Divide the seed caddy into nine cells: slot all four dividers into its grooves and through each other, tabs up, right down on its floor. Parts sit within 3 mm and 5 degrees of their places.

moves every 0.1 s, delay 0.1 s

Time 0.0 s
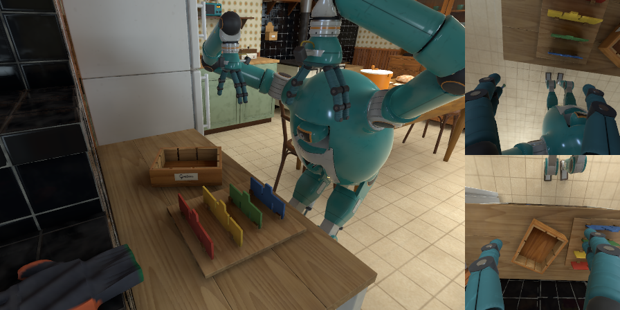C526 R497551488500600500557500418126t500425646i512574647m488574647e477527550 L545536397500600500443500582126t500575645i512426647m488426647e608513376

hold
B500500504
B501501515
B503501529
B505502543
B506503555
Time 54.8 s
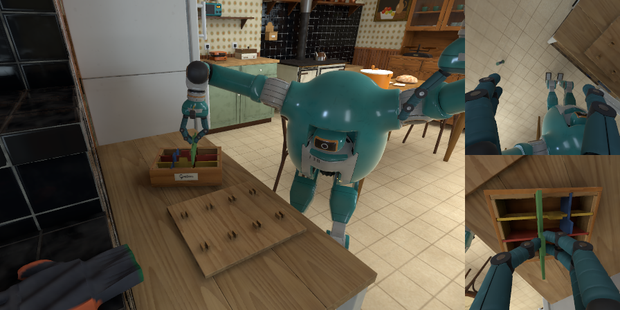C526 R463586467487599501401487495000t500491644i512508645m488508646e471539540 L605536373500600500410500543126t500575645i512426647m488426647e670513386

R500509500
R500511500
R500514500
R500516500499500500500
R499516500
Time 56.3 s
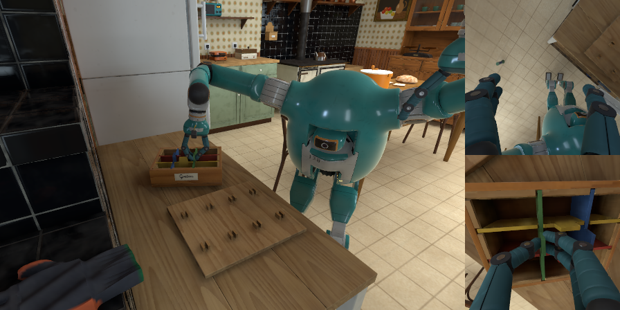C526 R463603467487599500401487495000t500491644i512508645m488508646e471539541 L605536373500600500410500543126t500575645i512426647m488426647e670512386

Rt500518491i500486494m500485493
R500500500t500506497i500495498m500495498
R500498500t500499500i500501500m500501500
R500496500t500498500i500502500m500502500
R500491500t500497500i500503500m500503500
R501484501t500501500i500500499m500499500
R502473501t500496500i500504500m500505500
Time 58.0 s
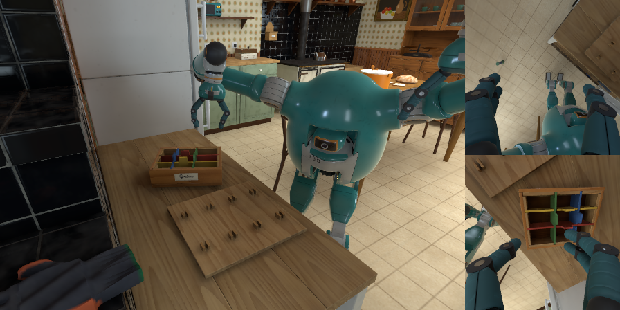C526 R478571469487599500401487495069t500456646i512543647m488543647e470538538 L605536373500600500410500543126t500575645i512426647m488426647e670513386

hold
hold
hold
hold
hold
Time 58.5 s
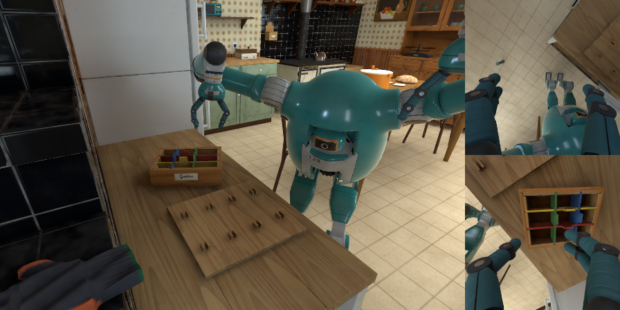C526 R478572469487599501401487495069t500456646i512543647m488543647e470538538 L605536373500600500410500543126t500575645i512426647m488426647e670513386

hold
hold
hold
hold
hold
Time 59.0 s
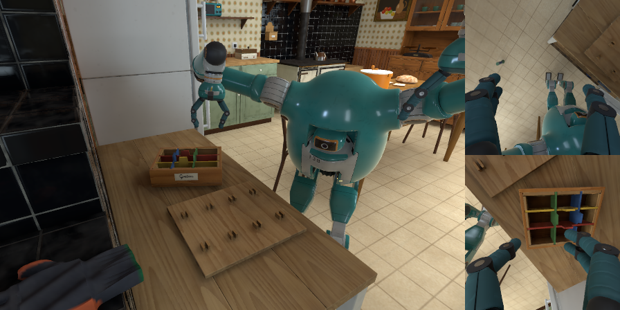C526 R478572469487599501401487495069t500456646i512543647m488543647e470538538 L605536373500600500410500543126t500575645i512426647m488426647e670513386

done
